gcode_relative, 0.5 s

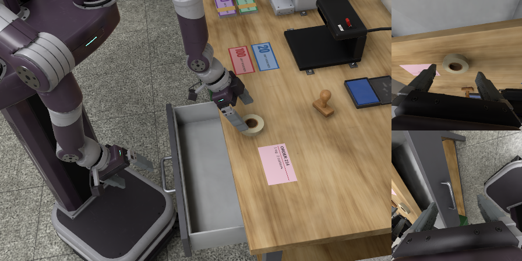R 339 -51 812, 28 46 -84, -60 -61 -53, 94. L 495 258 871, 46 21 -86, -43 90 0, 94. Camera 964 -440 1771, -46 48 -75, 79 61 -9

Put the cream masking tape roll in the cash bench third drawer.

T2 G91 G1 X18.9 Y6.0 Z-31.7
